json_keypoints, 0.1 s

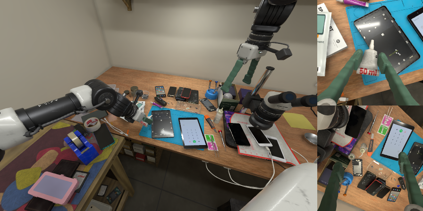R 467 -535 1048, 0 0 -100, 0 100 0, 124. L 655 -187 820, 23 -51 -83, -91 -41 0, 34. Camera 225 -39 1328, 66 -34 -67, -46 -89 0
{"right": {"points": [466.7, -535.0, 1167.9, 466.7, -607.1, 1047.9, 466.6, -463.1, 1047.8]}, "left": {"points": [627.7, -126.4, 919.9, 630.2, -198.3, 820.1, 679.7, -175.9, 820.0]}}

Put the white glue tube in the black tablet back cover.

{"right": {"points": [466.5, -535.2, 1167.9, 466.5, -607.2, 1047.9, 466.5, -463.2, 1047.9]}, "left": {"points": [595.4, -158.2, 919.7, 601.6, -228.6, 819.9, 643.8, -209.5, 819.8]}}
